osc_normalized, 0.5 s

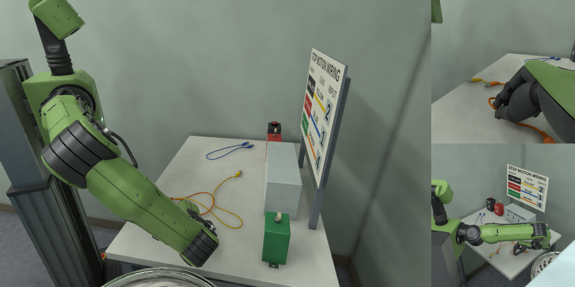R 291 -359 891, -37 53 -76, 49 81 33, 0, tips 14 38 125, 24 48 125, 6 50 127, -10 43 56. Base. Camera 247 -891 1406, 30 84 -45, 94 -34 -2

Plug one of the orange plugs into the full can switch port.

[0.000, 0.000, 0.000, 0.000, 0.000, 0.000, 0.55, -0.006, -0.189, 0.038, 0.015, 0.156, 0.021, 0.006, 0.176, 0.032, 0.000, -0.027, 0.049, 0.000, 0.000, 0.000]
